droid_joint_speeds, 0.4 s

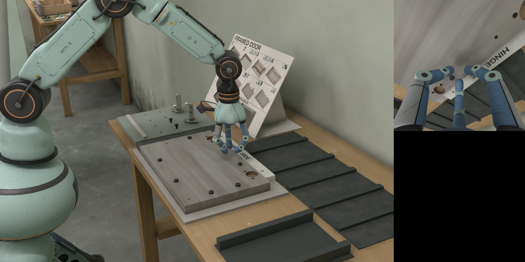R joints 20 34 90 4 48 -35, 498 -191 61, 0 0 -100, 98 21 0, 24, tips 0 -20 147, 17 10 147, -17 10 146. Torso joints 255. Base. Camera -71 -1340 699, 34 84 -41, 92 -40 -5

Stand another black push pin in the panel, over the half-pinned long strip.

[-0.28, -0.22, 0.38, -0.06, -0.17, 0.44, 0.83, 0.000, 0.000, 0.000, 0.000, 0.000, 0.000, 0.000, 0.000, 0.000, 0.000, 0.000, 0.000, 0.000]
